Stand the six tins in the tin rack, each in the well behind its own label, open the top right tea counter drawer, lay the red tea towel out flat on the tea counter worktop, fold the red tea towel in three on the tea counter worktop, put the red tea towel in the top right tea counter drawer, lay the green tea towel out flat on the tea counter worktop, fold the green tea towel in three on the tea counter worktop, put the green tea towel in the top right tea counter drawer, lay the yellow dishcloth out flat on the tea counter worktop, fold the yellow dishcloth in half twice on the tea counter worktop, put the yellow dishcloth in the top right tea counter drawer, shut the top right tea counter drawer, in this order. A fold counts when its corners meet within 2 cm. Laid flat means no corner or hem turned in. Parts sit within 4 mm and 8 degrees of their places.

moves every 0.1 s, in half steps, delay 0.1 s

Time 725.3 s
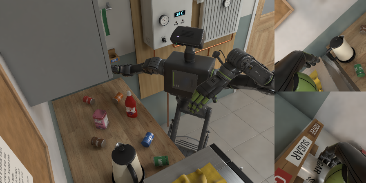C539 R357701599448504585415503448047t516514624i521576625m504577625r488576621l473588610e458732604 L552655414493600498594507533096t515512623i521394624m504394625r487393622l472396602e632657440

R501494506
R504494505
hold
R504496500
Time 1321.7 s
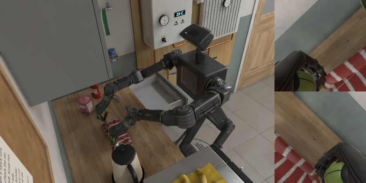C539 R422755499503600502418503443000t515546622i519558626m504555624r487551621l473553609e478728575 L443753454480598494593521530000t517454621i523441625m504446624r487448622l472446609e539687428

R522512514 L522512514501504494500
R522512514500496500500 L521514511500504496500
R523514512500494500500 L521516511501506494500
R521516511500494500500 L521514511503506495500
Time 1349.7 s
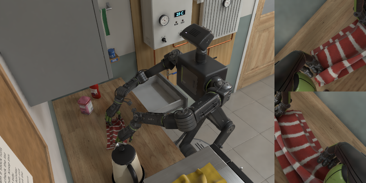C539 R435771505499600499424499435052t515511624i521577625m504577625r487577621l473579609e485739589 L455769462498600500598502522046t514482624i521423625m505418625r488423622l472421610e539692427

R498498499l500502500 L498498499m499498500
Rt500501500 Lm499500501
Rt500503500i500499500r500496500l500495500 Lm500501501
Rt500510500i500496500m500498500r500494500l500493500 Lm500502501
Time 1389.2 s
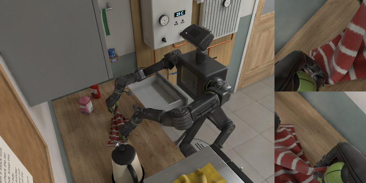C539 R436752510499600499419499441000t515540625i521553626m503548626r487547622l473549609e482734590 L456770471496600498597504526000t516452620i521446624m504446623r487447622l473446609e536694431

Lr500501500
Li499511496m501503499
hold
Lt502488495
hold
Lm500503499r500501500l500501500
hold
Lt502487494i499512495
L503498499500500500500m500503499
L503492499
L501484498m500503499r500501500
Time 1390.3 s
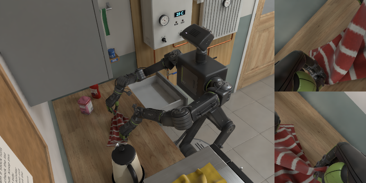C539 R436752510499600499419499441000t515540625i521553626m503548626r487547622l473549609e482734590 L456770471496600498597504526000t516452620i521445625m504447623r487449622l473447609e536694431

L503474499501500503500l500501500
L503468499m500503499
L504468500501502503500
L503468499
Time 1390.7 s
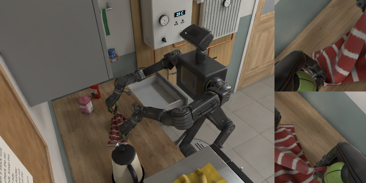C539 R436752510499600499419499441000t515540625i521553626m503548626r487547622l473549609e482734590 L456765471495600499597505526000t515451620i522445625m504448623r487450622l473448609e537691429

L503476499499500502500
L503488499i498513495
hold
hold
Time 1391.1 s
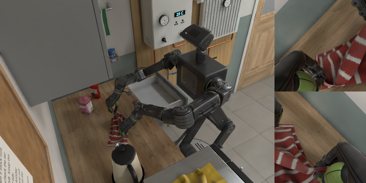C539 R436752510499600499419499441000t515540625i521553626m503548626r487547622l473549609e482734590 L456761471494600498597506525000t515451620i520445625m504449623r487450622l473448609e537690429

hold
Lt503487495
hold
Lt503487494i500514494r500501500
Li500515494m500503499l500501500
hold
hold
Lt503487493
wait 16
R516500505500498500500 L515492502
R530504512500496500500 L527486505
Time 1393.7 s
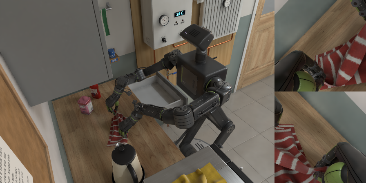C539 R437752510499600499420499441000t515540625i521553626m503548626r487547622l473549609e482735590 L456761471494600498597506525000t515451620i520445625m504449623r487451622l472449609e538689428

R535508515 L532484508501502503500e512486489
R535508515500496500500 L532486508
R535508515 L531490507500502500500
R534508514500496500500 L530490509
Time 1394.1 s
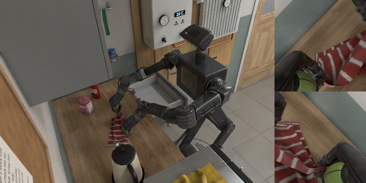C539 R444754513499600499421499438000t515540625i521553626m503548626r487547622l473549609e485737596 L462758473493600499597507524000t515451620i520445625m504449623r487451622l472449609e541687426

R534510514 L531492507
R534508514503496499500 L531494507
R538508514 L532496508500502500500
R542508517500498500500 L533498511
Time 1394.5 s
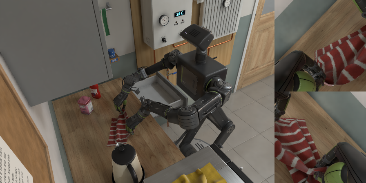C539 R451756516499600500423499436000t515540625i521553626m503548626r487547622l473549609e487739600 L468757475493600499597507524000t515451620i520445625m504449623r487451622l472449609e543686424

R542508519500498500500 L536500511501502498500e505498496
R543506518 L539502513e505496496
R542508517501498498500 L539504513500502500500e505500496
R537510516 L539506513e506502494
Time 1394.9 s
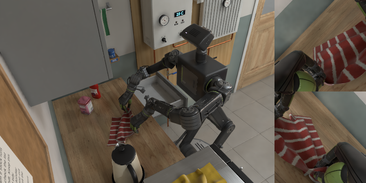C539 R459759520499600500424499435000t515540625i521553626m503548626r487547622l473549609e491740606 L476758477493600499597507522000t515451620i520445625m504449623r487451622l472449609e544686422

R531510515501498498500 L535506512501502498500
R524512510500496500500 L529506511
R514518504 L522508507499502497500
R504524500 L517510503
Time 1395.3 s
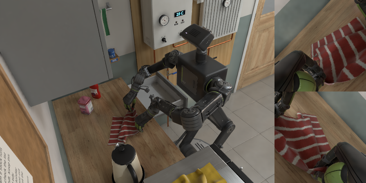C539 R465762523500600500425500434000t515540625i521553626m503548626r487547622l473549609e493741610 L483759480494600499598506521000t515451620i520445625m504449623r487451622l472449609e545686422

R499528497 L511516502500502500500
R493530496 L503524499
R485528490 L493524496
R480522487 L490520494
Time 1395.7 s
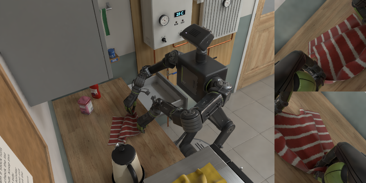C539 R464768522500600500425500434000t515540625i521553626m503548626r487547622l473549609e495743609 L484764480494600499598506520000t515451620i520445625m504449623r487451622l472449609e545690422

R485512490t502519492i499488495m502497497r500504500l499504501 L492510495
Rt501504498i500503500m501507499r500507499l499510501
Rt500492500i500508499m501512499r500512500l501510500
Rt500489500i499509499m500513500r501508500l500509500 L504498500
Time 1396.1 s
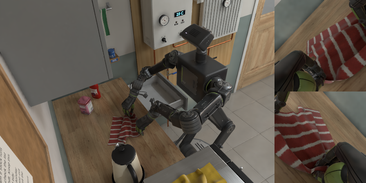C539 R461770520500600500425500434000t515541624i522556627m504552625r487552621l472556610e495744608 L482766479494600499598506520000t515451620i520445625m504449623r487451622l472449609e544691422

Ri499507498m500510500r500509500l500507500
Rt500496500i500503499m500504500r500505500
hold
Rt500493500i500506501m500506501r500508500l500508500
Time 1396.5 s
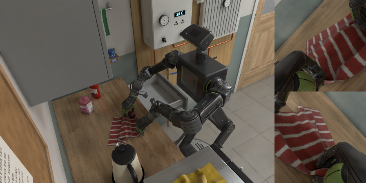C539 R461771520500600500425500434017t515531624i521563625m504563625r487562621l472564609e495744608 L482766479494600499598506520000t515451620i520445625m504449623r487451622l472449609e544691422

Rt500490500i500509501m500509501r500510500l500510500
Rt500492500
Rm500505500
hold
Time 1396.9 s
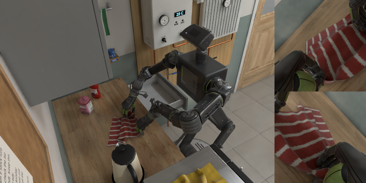C539 R461771520500600500425500434034t515522624i521571626m504571625r487572621l473574610e495744608 L482766479494600499598506520000t515451620i520445625m504449623r487451622l472449609e544691422

hold
R503496499
R503488499m500499500
R503478499
R503466499
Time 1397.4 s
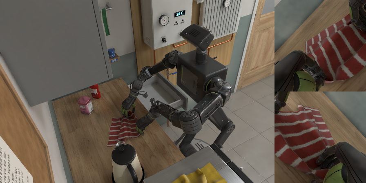C539 R461769520500600500425500434036t515522624i521572626m504572625r487572621l473574609e494743608 L482766479494600499598506520000t515451620i520445625m504449623r487451622l472449609e544691422

R503458499t500501500i500499500r500496500l500496500
R506460501r500499500l500499500
R510466504
R508478503
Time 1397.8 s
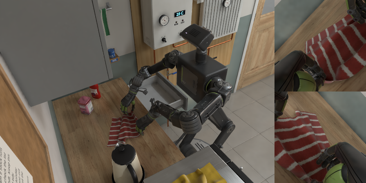C539 R462762521500600500425500434034t515522624i521571626m504572625r487570621l473572609e492741607 L482766479494600499598506520000t515451620i520445625m504449623r487451622l472449609e544691422

Rl500501500
hold
hold
hold
R488506500t500504500i500495500m500495500r500495500l500496500
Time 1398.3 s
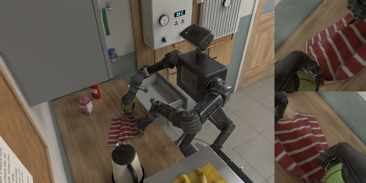C539 R462760521500600500425500434034t515522624i521571626m504572625r487571622l473573609e491741607 L482766479494600499598506520000t515451620i520445625m504449623r487451622l472449609e544691422

R477514502500502500500t500510500i500489500m500489500r500490500l500490500
R476518504t500504500i500497500m500499500r500494500l500494500
R480520502500502500500t501511498i500494498m500498499r500495500l500494500
R488524500t500503500i500496500m500495500r500497500l500496500
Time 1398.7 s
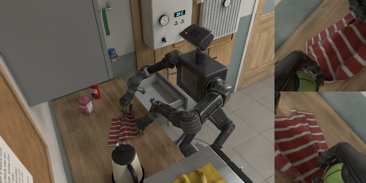C539 R457764521500600500424500435020t515531624i521563625m504566625r487563622l473565610e492741607 L482766479494600499598506520000t515451620i520445625m504449623r487451622l472449609e544691422

R494526499m500495500r500497500
R497528501t499500501m500496500
R498528499t500507498i500496498
R500518500t500501500i500500499
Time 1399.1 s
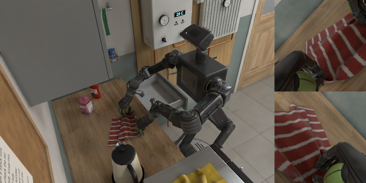C539 R456770521500600500424500435010t515535624i521558625m504560625r487560622l473562610e494743608 L482766479494600499598506520000t515451620i520445625m504449623r487451622l472449609e544691422

Ri500501500
hold
Rt500503499i500501500m500499500r500495500l500495500
Rt501511497i500497499m500497499
Rt501514496i500495499m500496499
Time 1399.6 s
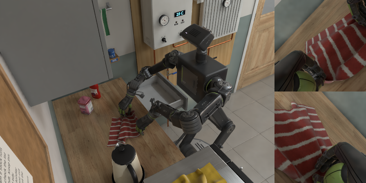C539 R455771521500600500424500435008t515536623i521558624m504559625r487558622l473559610e494743608 L482766479494600499598506520000t515451620i520445625m504449623r487451622l472449609e544691422

R502500501t501510497
R503498499t499491503i500505502m500503501r500504500l500505500
Ri500506502r500505500
Ri500506502m500503501
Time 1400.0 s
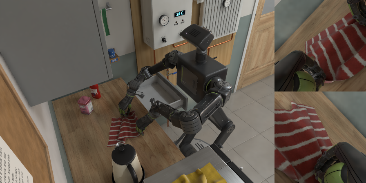C539 R455771521500600500424500435002t515540623i521556624m504558625r487558622l473560610e494743608 L482766479494600499598506520000t515451620i520445625m504449623r487451622l472449609e544691422

Ri500505502
Ri500505501
hold
Rt500499500i500505501
R502490501t500498500i500506501m500502500r500501500l500501500
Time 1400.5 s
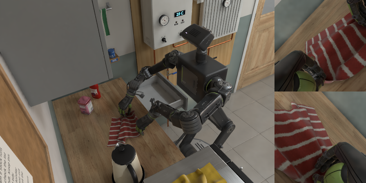C539 R455771521500600500424500435010t515534625i521560625m504560625r487560622l473562610e494743608 L482766479494600499598506520000t515451620i520445625m504449623r487451622l472449609e544691422

R502476501t500499500i500505501m500501500
R503466499t500497500i500505500m500503500r500503500l500503500
R503464499t500499500i500498499m500501500r500501500l500501500
R507466500t500494500i500502499m500505500r500505500l500505500
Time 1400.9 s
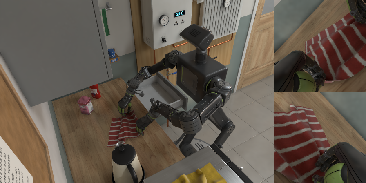C539 R455766521500600500424500435017t515532625i521565626m504562625r487562622l473564610e492742607 L482766479494600499598506520000t515451620i520445625m504449623r487451622l472449609e544691422

R512468503499500502500t500498500i500499500m500502500r500502500l500502500
R519470507t500493500i500506500m500507500r500507500l500507500
R525470509499500502500
R520478506i500504500
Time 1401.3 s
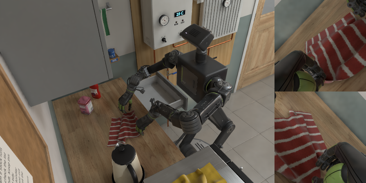C539 R457761522500600499424499435023t515528625i521566626m504566625r487566622l473568610e492740608 L482766479494600499598506520000t515451620i520445625m504449623r487451622l472449609e544691422

R511490502
hold
hold
R513498506499506502500t500499500m500501500r500501500l500501500 L503498499499502502500
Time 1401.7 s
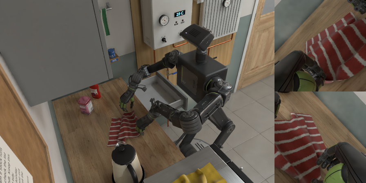C539 R460758523499600499424499435031t515524625i521570626m504570625r487570622l473572610e491740608 L482766479494600499598506520000t515451620i520445625m504449623r487451622l472449609e544691422

R524500510499512502500t500498500i500501500 L503496499500504504500
R528504512499514502500r500501500 L504496498499504506500
R526508511502514501500i500501500m500501500r500501500l499501500 L504496498499504506500
R520510510500514500500i500501500 L504496498500504504500
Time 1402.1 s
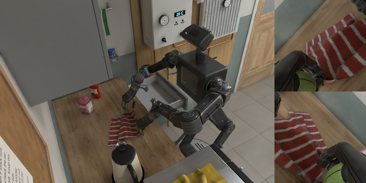C539 R464759525498600498419497441034t514523625i521571626m504571625r487571622l473573610e494741610 L482766479491600498598509518000t515451620i520445625m504449623r487451622l472449609e545691421

R516512505500512500500m500501500r500501500l500501500 L504496498500504504500
R510514504500510500500 L502496497500504504500
R508516503500510500500 L501496498499504506500
R504522500 L503496499499504506500
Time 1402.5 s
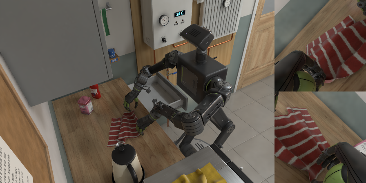C539 R466762526498600498414497449035t514522625i521572626m504572625r487572622l473574610e496744610 L482765478488599498598512515000t515451620i520445625m504449623r487451622l472449609e547692419

R503528499500504500500 L504496498500504504500
R503536499500504500500 L504496498500504504500
R503538499502504501500 L503496499499502506500
R503524499 L503498499500502504500
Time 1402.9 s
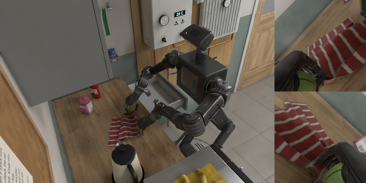C539 R467769526498600499412497452035t514522625i521572626m504572625r487572622l473574610e499747611 L482765478484599498598516512000t515451620i520445625m504449623r487451622l472449609e548693418

L503498499
Rt501499500
hold
hold
R500484500
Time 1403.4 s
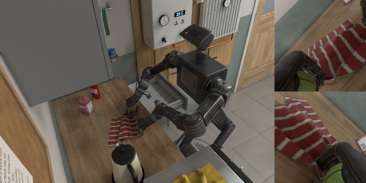C539 R467771526498600499412498452035t515522624i521572626m504572625r487572622l473574610e499747611 L482765478483598498598517511000t515451620i520445625m504449623r487451622l472449609e548693418

R500470500498500499500
R499464497
R496466495500498500500t500501500
R488468493501496498500
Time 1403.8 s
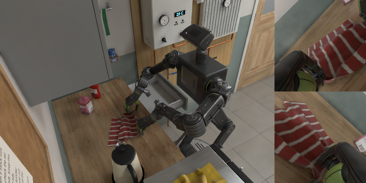C539 R466766526498600499412498452036t515521625i521572626m504572625r487572622l473574610e496745609 L482765478483598498598517511000t515451620i520445625m504449623r487451622l472449609e548693418

R480470490501496498500
R475480487500496500500
R473492486500496500500i500499500m500499500r500499500
R471502482500496500500
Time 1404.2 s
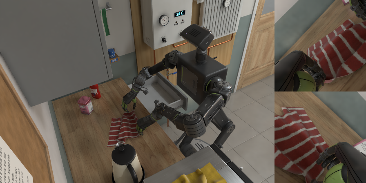C539 R462761524499600499413499450035t515522624i521572626m504572625r487572622l473574610e493743606 L482765478483598498598517511000t515451620i520445625m504449623r487451622l472449609e548693418

R469508481500496500500
R473512483500496500500
R480514487
R490518494499498502500
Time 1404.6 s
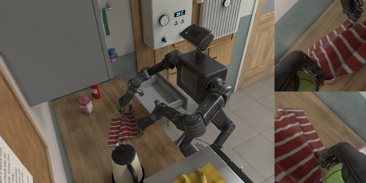C539 R455763520500600499415499447034t515522624i521571626m504571625r487572622l473574610e492743602 L482765478483598498598517511000t515451620i520445625m504449623r487451622l472449609e548693418

R498524499
R503532502
R503534502
R503520499
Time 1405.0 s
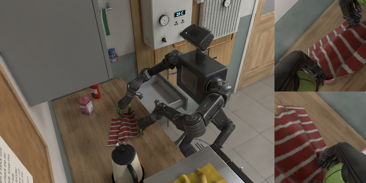C539 R454770519499600499416499446034t515522624i521571626m504571625r487571622l473574610e494746604 L482765478483598498598518511000t515451620i520445625m504449623r487451622l472449609e548693418

hold
Ri500501500
hold
Rm500501500
R503504499i500502500
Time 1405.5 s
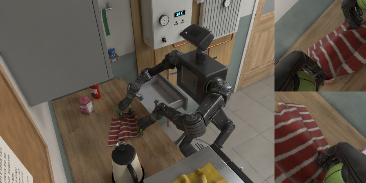C539 R454771519499600499416498447033t515522625i521570625m504571625r487571622l473574610e494746604 L482765478483598498598517511000t515451620i520445625m504449623r487451622l472449609e548693418

hold
hold
R502504501t500501500r500496500l500496500
Rt500510498i500497500m500498500r500495500l500494500
R500506500t501520495i500492499m500495499
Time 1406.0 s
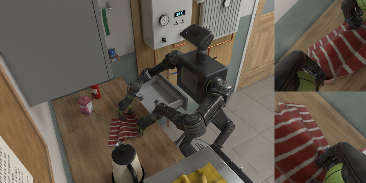C539 R453771519498600498416498446033t515523624i521570625m504571625r487569622l473572610e494746603 L482764478483598498598518511000t515451620i520445625m504449623r487451622l472449609e548693418

R498504499t502525492i500489497m501493498r500498500
R501504498t502519493i500489497m501493498r500497500l500497500
R501504498t501511496i500491498m500495499r500496500l500497500
R500504500l500497500
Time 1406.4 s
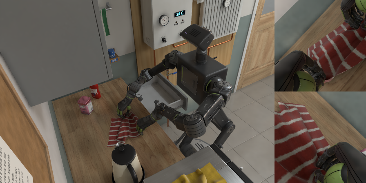C539 R453771519499600498416498446002t517545618i521561622m505563623r487565622l473567610e494746603 L482765478483598498598517511000t515451620i520445625m504449623r487451622l472449609e548693418

R500504500t501507498i500493499m500497500r500497500l500497500
R501504498m500497500r500497500l500497500
R499504497t501509497i499492499m500497500r500497500l500497500
R499506497i499492498m500497500r500497500l500497500
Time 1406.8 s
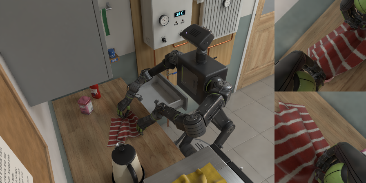C539 R452771518498600498416498447000t517545619i521560623m504559623r487561622l473563610e494746602 L482764478483598498598518511000t515451620i520445625m504449623r487451622l472449609e548693418

R499506497t501510496i500491498m500497500
Rt501512495i500491497r500498500l500497500
R500506500m500497499r500498500
R498506499i499490497r500498500
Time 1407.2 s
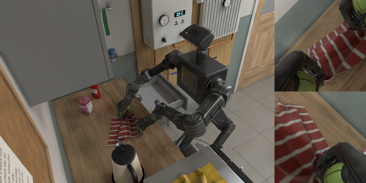C539 R451771518498600498416498446000t517545620i521559624m504557623r487558622l473560610e493746602 L482764478483598498598518511000t515451620i520445625m504449623r487451622l472449609e548693418

hold
Rt501513495i500490497l499499500
R503504499r500499500
Ri500490497m500497500l500499500
Rt501514494i499489496r500499500l500499500
Rm500497499r500499500
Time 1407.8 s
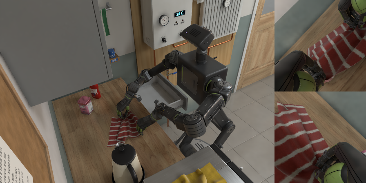C539 R451771518499600498416498446000t516545621i520558624m504556624r487555622l472557610e493746601 L482765478483598498598518511000t515451620i520445625m504449623r487451622l472449609e548693418

Ri499488496m500497499r500498500l500498500
R503506502i500488496
hold
Rt501515494m501497499
Lt503487494
hold
R504500500501498498500t501515493i499487496m500496498r500499500l500499500 L500496500
R504482500502496497500 L500492500501498498500
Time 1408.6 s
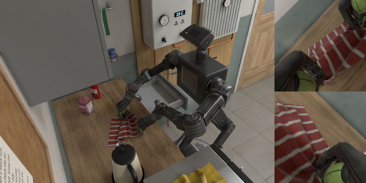C539 R451771518498600498416498446000t517546621i521559625m505556624r487554622l473556610e493746602 L482764478483598498598518511000t515451620i520445625m504449624r487451622l472449609e548693418

R503462502504492498500t501515493i499486495m500495498 L500486500r500501500
R505450503503490499500t501516493 L503484499499498497500
R508450505501492498500 L503484499
R510450506502494497500r500499500l500499500 L502484501500498500500
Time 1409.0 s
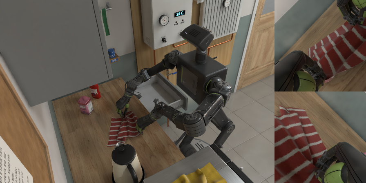C539 R451764518500600500419500442000t516546621i521559625m504555624r487553622l473555610e490742601 L482762478484599498598516512000t514451620i520445625m504449624r487451622l472449609e548691418

R511452509505496496500 L502484501501498498500
R516454512505496496500m500495498 L500484500501498498500
R520456513502496497500 L498484499501498498500e497484505
R525458516502496497500i499485494 L501484498499498497500
